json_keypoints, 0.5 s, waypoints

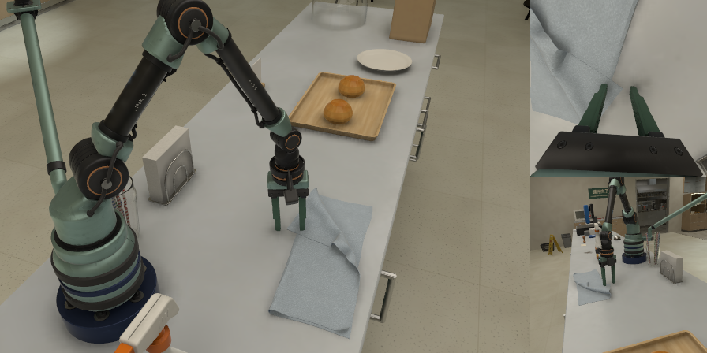R 390 42 14, 7 1 -100, -90 44 -6, 41. Camera 47 -614 705, 32 73 -60, 92 -40 -1
{"arm": {"points": [381.1, 41.0, 133.9, 417.0, 28.4, 16.0, 362.3, 55.3, 12.3]}}

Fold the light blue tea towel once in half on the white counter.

{"arm": {"points": [388.6, 37.6, 131.6, 417.9, 28.2, 13.3, 376.8, 48.4, 10.4]}}
